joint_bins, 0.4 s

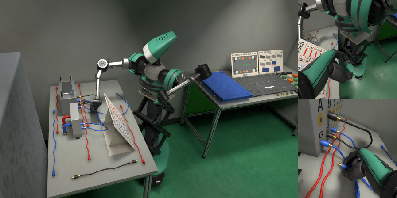R joints 96 37 -129 86 -98 94 6, 453 -333 867, 17 -20 -96, -65 -76 5, 18, tips 15 29 124, 24 63 125, 7 62 125, -10 40 66, -22 39 59. L joints -2 132 0 117 -20 88 94, 254 291 1143, -35 20 -92, 32 94 9, 29, tips 15 -25 124, 24 -69 125, 7 -68 125, -10 -40 66, -21 -39 60. Torso joints 321. Base. Camera 1355 1002 2093, -65 -51 -56, -65 75 8

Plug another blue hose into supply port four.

128 128 128 128 128 128 128 3 128 132 128 127 125 128 127 125 128 128 128 128 128 128 128 128 128 128 128 128 128 128 78 128 128 128 128 128 128 128 128 128 128 128 128 128 128 128 128 128 128 128
